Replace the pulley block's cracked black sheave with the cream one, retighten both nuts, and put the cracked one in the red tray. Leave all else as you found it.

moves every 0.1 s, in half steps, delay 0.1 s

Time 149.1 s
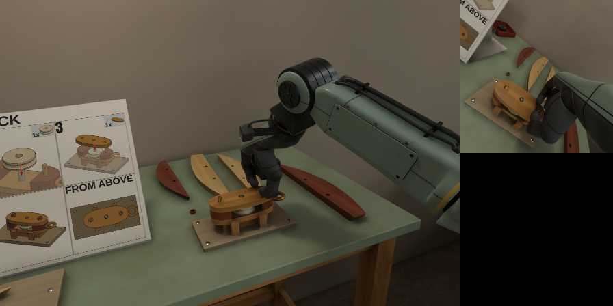C521 R511575388500600500462500592009t523537628i524576630m508552589r487549580e578542297

hold
hold
hold
R497500499500476500500
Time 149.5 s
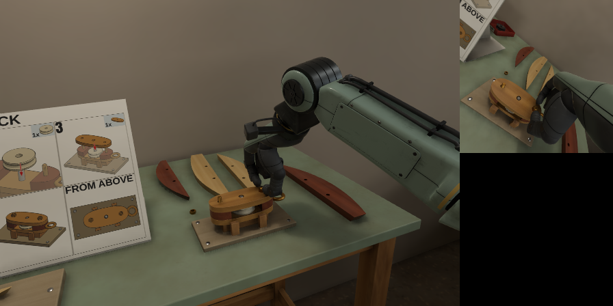C521 R512575389500600500462500592009t522537628i524576630m508552589r487549580e579542297

R497500499500450500500
R498500501500440500500
R498500504500436500500
R497500502498434501500
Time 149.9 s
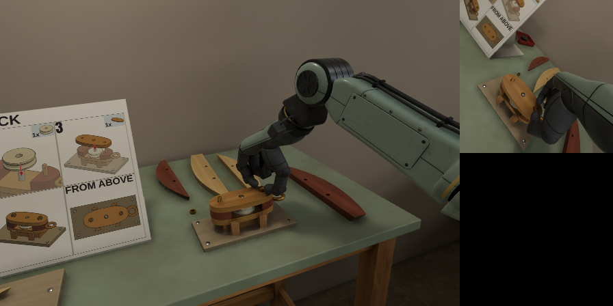C521 R511575388501600500431500573009t522537628i524576630m508552589r487549580e580542300

R498498501498432501500
R498498501499432503500
R498500501499436503500
R498500501500444500500
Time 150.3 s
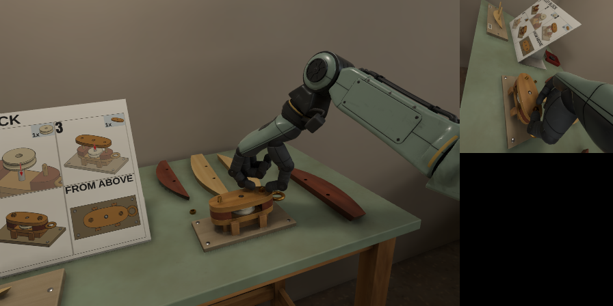C521 R511575389500600500404500529009t522537628i524576630m508552589r487549580e580538309

R500498500500466500500
hold
R499500498
hold
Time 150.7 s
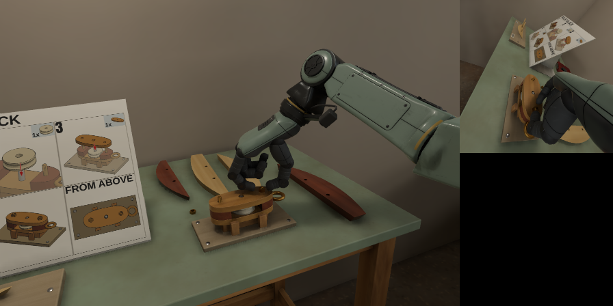C521 R511575389500600501400500509009t522537628i524576630m508552589r487549580e578535315

hold
hold
Rt500503500i500497500
Rt500504500i500496500
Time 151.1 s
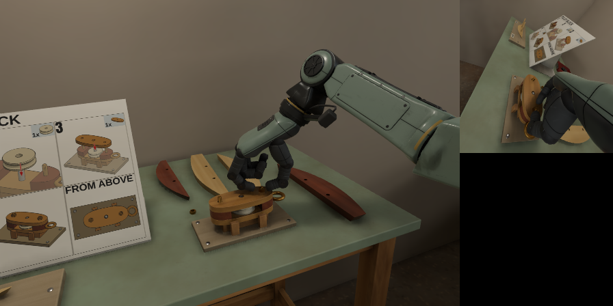C521 R511575389500600500400500509009t522537628i524576630m508552589r487549580e578535315

hold
Ri500496500
Rt500501500i500496500
Rt500502500i500496500
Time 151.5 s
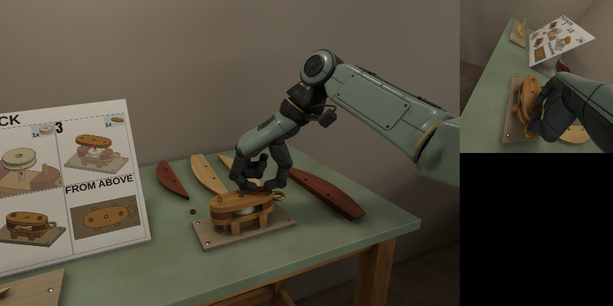C521 R511575389500600500400500509002t522541628i524572630m508552589r487549580e578535315

Rt500497500i500496500
Ri500496500
Ri500496500
Rt501505498i501497498r500500499
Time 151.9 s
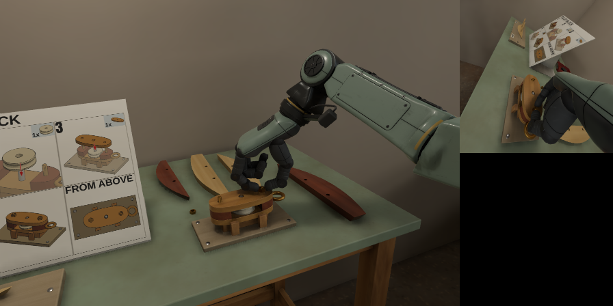C521 R510575389500600500400500509003t522538629i524568631m508552589r487549580e578535315

Rt502512496i502492495m500500497r500500497
Rt502518492i503487491m500500496r500500496
Rt502518492i503484490
Rt502518491i503483489m500500496r500500497
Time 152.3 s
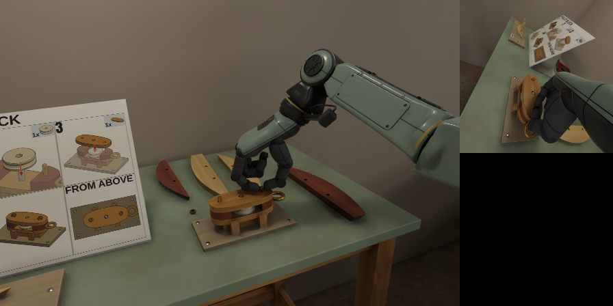C521 R511575389500600500400500509000t523541628i526568631m508552586r487549576e578535315

R501500497500510500500m500500496r500500497
R502502499500532500500m500500496r500500497
R503502501500550500500m500500496r500501497
R504502500500564500500m500500496r500501497
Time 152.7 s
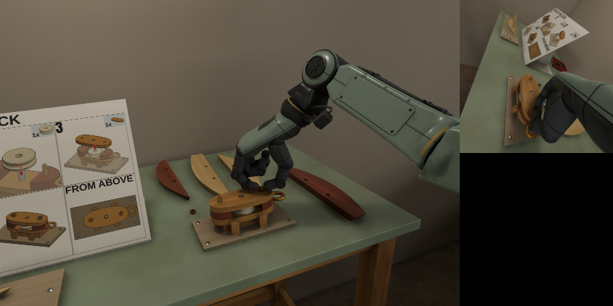C521 R511575389500600500403500525000t522541628i524568631m508552581r487549573e579536312

R504502500500568500500
R503502498500568500500m500501497r500501497
R503502498500566500500
R505502497500566500500
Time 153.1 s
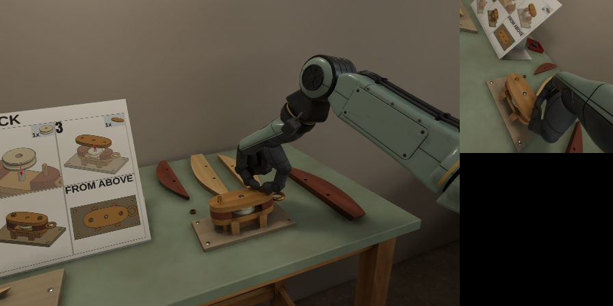C521 R511575389500600500428500569000t522542628i524568631m508553577r487550569e580541302

R505502497500566500500m500501499r500501498
R504502495502564499500
R504502495502566499500
R504502495500568500500
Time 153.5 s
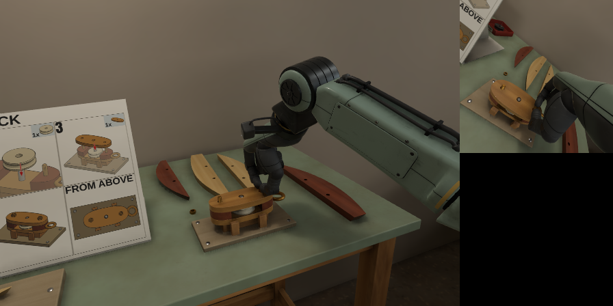C521 R512575389500600500469500595000t522542629i524568631m508554576r487551567e578542297

R503502494499570498500
R503502494499572498500
R503502494499572498500
R502502492499572498500
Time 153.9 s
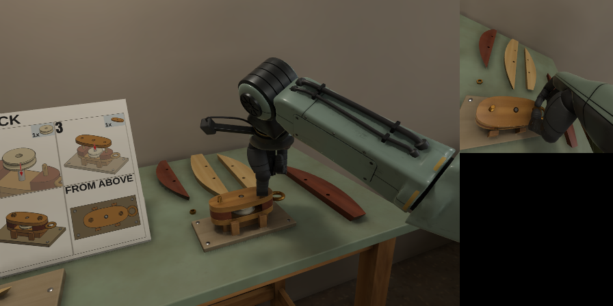C521 R512575388499600500523500597000t522542629i524568631m508554576r487551567e571539299

R501502493499572498500
R501502493499564498500
R502502495499554498500
R500502496499532498500
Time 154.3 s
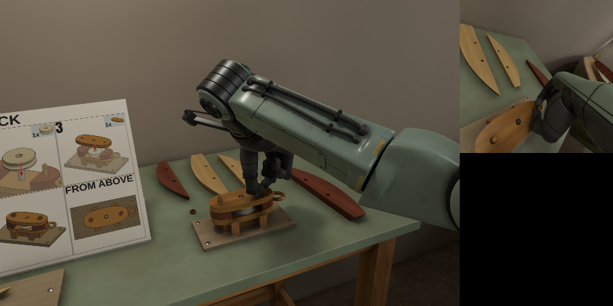C521 R512575387499600500567500575001t521542629i524569631m508554576r487551567e560533305

hold
R499502498499502498500
hold
Rt503515492i503485491
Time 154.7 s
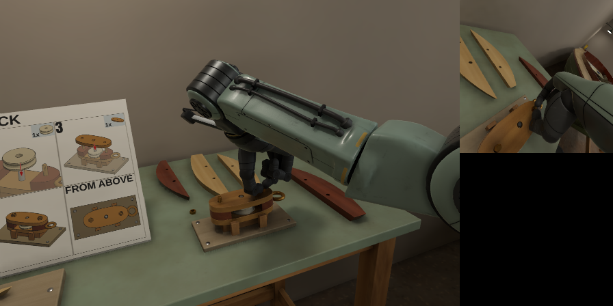C521 R512575387500600500573500568000t521542629i524568631m508554576r487551567e557531307

Rt501506497i501494497
Rt500499500i499500500
Ri498501500
Rt499498500i499501500
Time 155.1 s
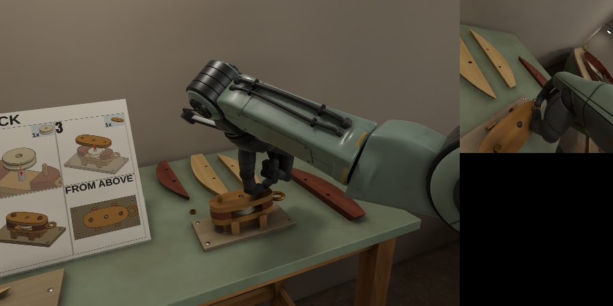C521 R512575387500600500574500568001t521541629i524569631m508554576r487551567e557531308

R499502498t500498500i500502500
Rt500497500i500503500
Rt500495500i499508500m500499503r500499503
Rt501496500m500499507r500497507
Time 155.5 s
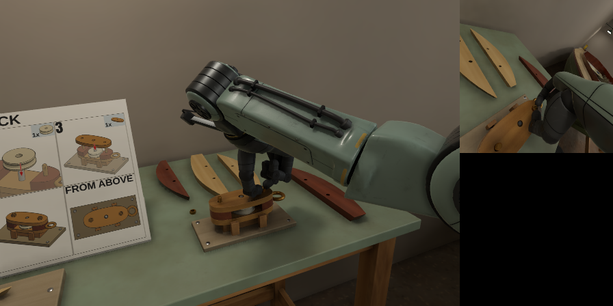C521 R512575387500600500573500568005t521539629i524572631m508554576r487551567e557531307

Rt501498500i499504500r500498509
R500498500m500500507r500498507
R500492500i500499500m500500507r500500505
R500486500m500499506r500500504
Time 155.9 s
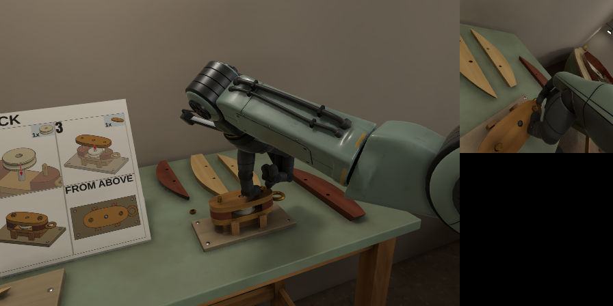C521 R512575387500600500573500568010t522536629i523577631m508553584r487548576e557531307

R501482497
R502478492
R502482492
R501486497
